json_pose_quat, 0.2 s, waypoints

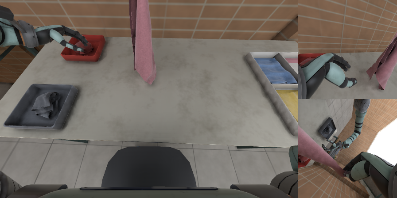R 560 35 419, 73 61 -31, -64 77 0, 0, tips 8 39 102, 15 45 105, 4 43 105. L 530 241 220, -4 -80 -60, -100 0 8, 31, tips 13 -17 104, 18 -61 105, 3 -62 105. Base. Head 0 49. Camera 191 1 451, 46 0 -89, 0 -100 0
{"right": {"position": [0.560, 0.035, 0.419], "rotation": [0.552, -0.277, 0.760, 0.200], "gripper": 0.000, "thumb": [0.008, 0.039, 0.102], "index": [0.015, 0.045, 0.105], "middle": [0.004, 0.043, 0.105]}, "left": {"position": [0.530, 0.241, 0.220], "rotation": [0.340, 0.645, -0.619, 0.292], "gripper": 0.031, "thumb": [0.013, -0.017, 0.104], "index": [0.018, -0.061, 0.105], "middle": [0.003, -0.062, 0.105]}, "base": [0.000, 0.000, 0.000], "head": [0.000, 0.849]}

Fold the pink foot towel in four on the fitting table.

{"right": {"position": [0.560, 0.035, 0.415], "rotation": [0.552, -0.278, 0.761, 0.200], "thumb": [0.015, 0.056, 0.094], "index": [0.017, 0.031, 0.098], "middle": [0.004, 0.038, 0.102]}, "left": {"position": [0.531, 0.239, 0.221], "rotation": [0.354, 0.640, -0.613, 0.300], "index": [0.018, -0.062, 0.105]}}
